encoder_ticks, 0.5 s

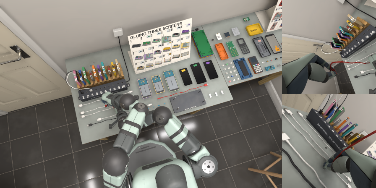R joints 102 -20 56 81 59 26 13, 498 132 17, 10 8 -99, 99 3 11, 0, tips 12 37 105, 14 43 105, 5 37 57, -8 35 51. L joints 157 -9 37 96 71 -35 1, 481 156 312, -19 36 -91, -88 -47 0, 0, tips 13 -32 104, 14 -47 105, 6 -38 52, -8 -36 47. Torso joints 693. Base. Camera 243 69 1253, 25 -9 -96, -28 -96 2
3213,1815,2688,2967,2714,2345,2197,0,12,37,105,14,43,105,5,37,57,-8,35,51,3830,1951,2473,3135,2856,1652,2055,0,13,-32,104,14,-47,105,6,-38,52,-8,-36,47,693,0,0,2048

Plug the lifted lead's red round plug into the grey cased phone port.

3201,1837,2732,2969,2746,2364,2171,0,12,32,104,13,47,105,5,37,62,-8,34,55,3830,1951,2474,3138,2856,1654,2058,0,17,-54,94,19,-23,93,6,-38,52,-8,-36,47,694,0,0,2048
